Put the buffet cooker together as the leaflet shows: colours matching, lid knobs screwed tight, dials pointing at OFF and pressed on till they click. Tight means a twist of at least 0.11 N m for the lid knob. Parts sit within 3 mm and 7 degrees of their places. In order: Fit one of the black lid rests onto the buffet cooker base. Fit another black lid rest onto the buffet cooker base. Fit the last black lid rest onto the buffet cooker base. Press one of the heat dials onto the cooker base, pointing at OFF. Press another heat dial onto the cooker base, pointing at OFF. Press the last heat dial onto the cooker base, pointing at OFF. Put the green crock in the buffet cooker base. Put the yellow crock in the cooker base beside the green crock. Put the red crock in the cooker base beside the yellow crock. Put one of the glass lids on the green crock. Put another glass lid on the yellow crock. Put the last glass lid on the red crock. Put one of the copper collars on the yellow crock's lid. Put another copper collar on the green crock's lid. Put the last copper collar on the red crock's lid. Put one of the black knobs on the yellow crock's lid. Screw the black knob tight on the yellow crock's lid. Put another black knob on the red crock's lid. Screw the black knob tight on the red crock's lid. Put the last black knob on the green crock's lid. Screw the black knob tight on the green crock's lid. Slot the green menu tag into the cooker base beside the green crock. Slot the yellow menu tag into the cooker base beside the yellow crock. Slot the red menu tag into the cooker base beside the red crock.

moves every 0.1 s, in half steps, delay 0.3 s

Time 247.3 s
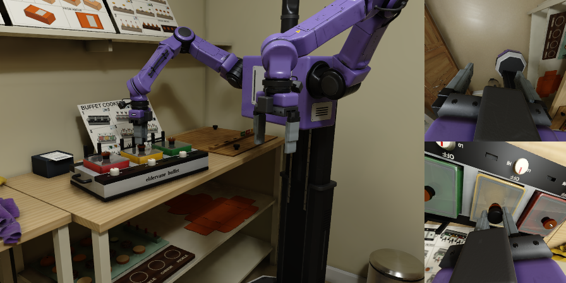C514 R433582580500600500457500410032e471480640 L541552454500600500442500582094e611460481

R500500500501646498500e523462443
R500500500501646498500
R500500500501646498500
R500500500501646498500
R500500500501646498500
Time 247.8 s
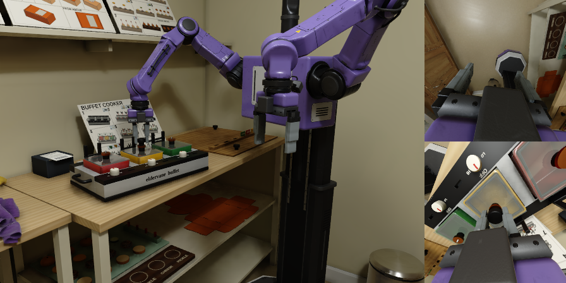C514 R434582580500600499400500493032e475471628 L541552453500600500442500582094e611460481

R500500500501646498500
R500500500498646499500
R500500500498646499500
R500500500498646499500
R500500500501646498500
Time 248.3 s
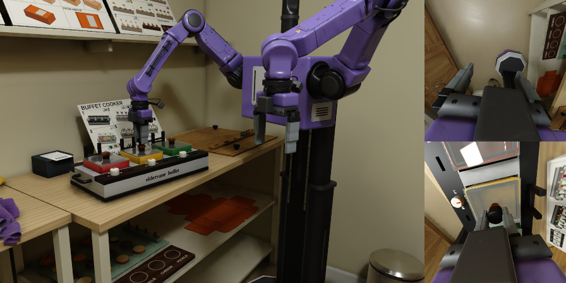C514 R434582580500600500445500583032e482466614 L541552453500600500442500582094e611460481

R500500500500640500500e523500449
R500500500500614500500
R500500500500582500500
R499500502500558500500
R500500500500548500500
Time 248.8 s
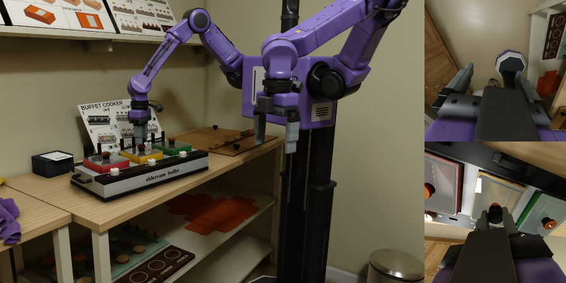C514 R434582580500600500542500591032e487466602 L541552453500600500442500582094e611460481

R500500500500546500500
R500500500498546499500
R500500500498546499500
R500500500500546500500
R500500500500546500500
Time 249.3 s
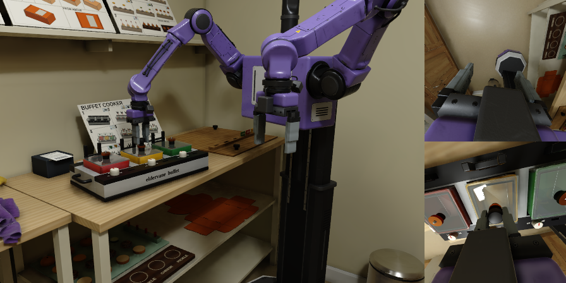C514 R433582580500600500573500568032e489466597 L541552453500600500442500582094e611460481

R500500500500546500500
R500500500500546500500
R500500500500546500500
R500500500500546500500
R500500500500546500500
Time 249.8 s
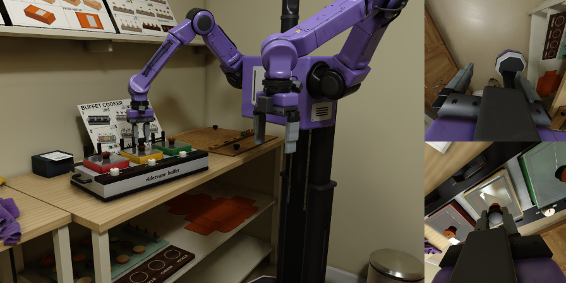C514 R433582580500600500592500540032e491467594 L541552453500600500442500582094e611460481

R502500501500546500500
R502500501500548500500
R502500501500548500500
R500500500500546500500
R500500500500496500500
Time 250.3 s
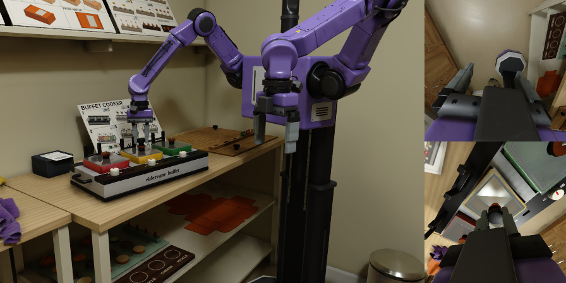C514 R433582580500600500600500509032e492468591 L541552453500600500442500582094e611460481

hold
hold
hold
hold
hold
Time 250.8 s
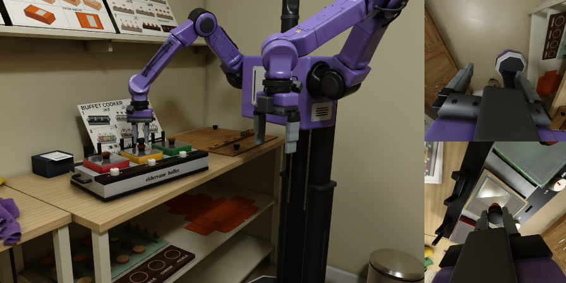C514 R433582580500600500600500503032e492468590 L541552453500600500442500582094e611460481

hold
R502500501502498501500
R502500501502498501514
hold
hold
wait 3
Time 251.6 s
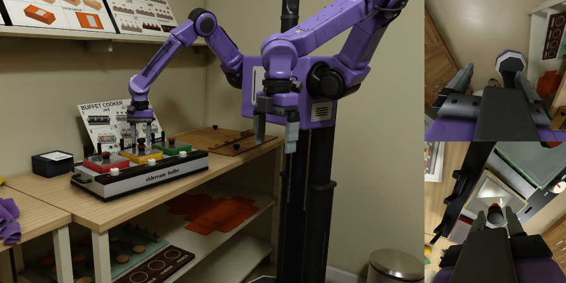C514 R434582580500600500600500504046e493468590 L541552453500600500442500582094e611460481

hold
R500480500500500500504
R500462506
R503450527500494500500
R511456557500488500500
R518466598500478500500
R525478630498470499500
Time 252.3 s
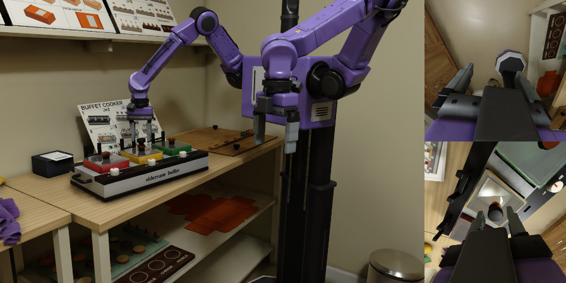C514 R434577581499600500600501504050e495465591 L541552453500600500442500582094e611460481

R527488650500464497500
R530494658501462498504
R529498660501462498500
R531500659500462500500
R531502659501462498500
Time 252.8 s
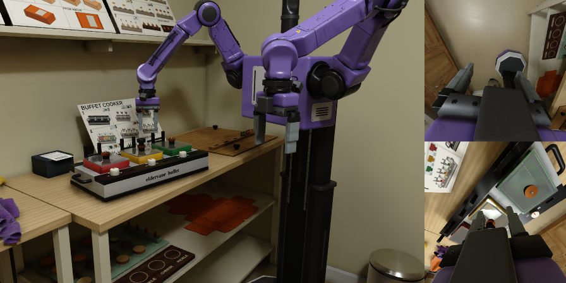C514 R438572607500600500597500525054e496457607 L541552453500600500442500582094e611460481

R531502659503462500500
R530504661503462500500e506496587
R530504661502460501503e502502565
R531504659501462498500e493508544
R528502654503464500497e485512529
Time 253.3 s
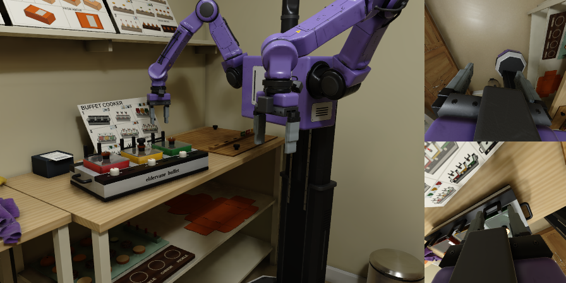C514 R444572640500600499586501551054e498453629 L541552453500600500442500582094e611460481

R522500630503472500500e482512521
R517500602503480500500e481512516
R510498562e486508507
Re493504502
R501498508
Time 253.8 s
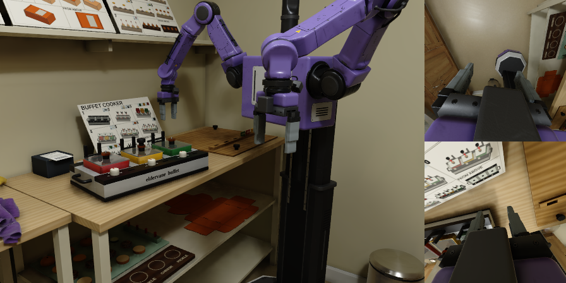C514 R450573669500600499572501569052e495455637 L541552453500600500442500582094e611460481

hold
hold
hold
hold
hold
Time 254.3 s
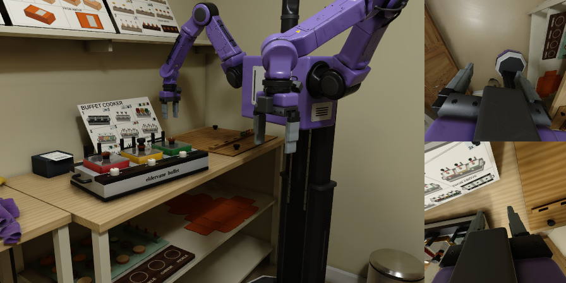C514 R451573673500600500571500571052e495455638 L541552453500600500442500582094e611460481

R497498500
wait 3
B499500501
B495500507
R502500501 B488500518
B478499533
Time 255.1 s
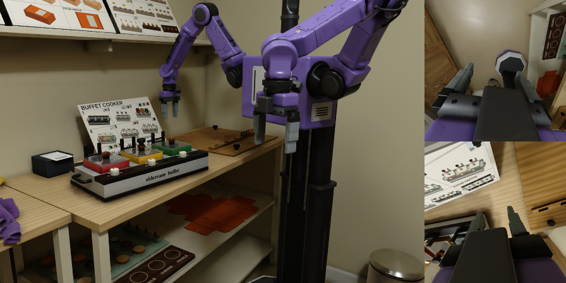C514 R450572673500600500571500571052e495455637 L541552453500600500442500582094e611460481

R504498501 L509498502 B468499546
R506496500 B460498557
R506496500499500502500 L510496504 B454497566
L506498502 B449496574
B445496577
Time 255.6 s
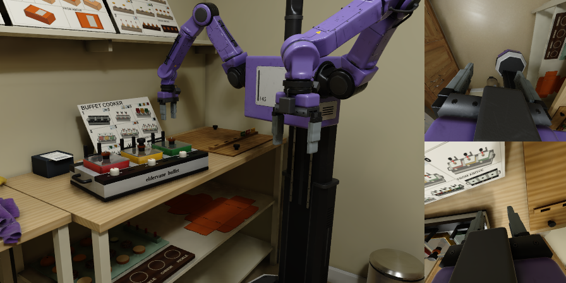C514 R450573665500600500563499577052e499456634 L562553456500600500434500576094e633460493

R499502502 B444496579
B444496580
B445496578
B448496572
B454497565
